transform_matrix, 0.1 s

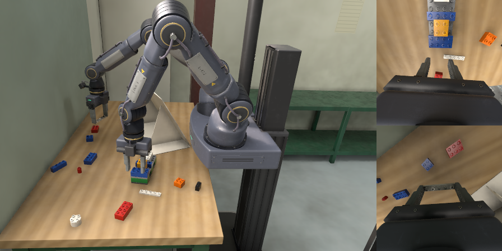R 602 -167 917, 0 0 -100, -39 -92 0, 79. L 389 216 892, 0 0 -100, -97 24 0, 45. Base. Camera 272 997 1439, -7 -90 -43, -100 6 4
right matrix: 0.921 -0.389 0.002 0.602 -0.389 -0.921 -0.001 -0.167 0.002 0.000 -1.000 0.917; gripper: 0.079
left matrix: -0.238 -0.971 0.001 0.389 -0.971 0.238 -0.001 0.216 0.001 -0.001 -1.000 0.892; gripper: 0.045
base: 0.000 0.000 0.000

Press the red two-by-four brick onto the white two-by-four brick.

right matrix: 0.921 -0.389 0.002 0.602 -0.389 -0.921 -0.002 -0.167 0.002 0.001 -1.000 0.917; gripper: 0.069
left matrix: -0.270 -0.963 0.000 0.398 -0.963 0.270 -0.002 0.255 0.002 -0.001 -1.000 0.883; gripper: 0.047
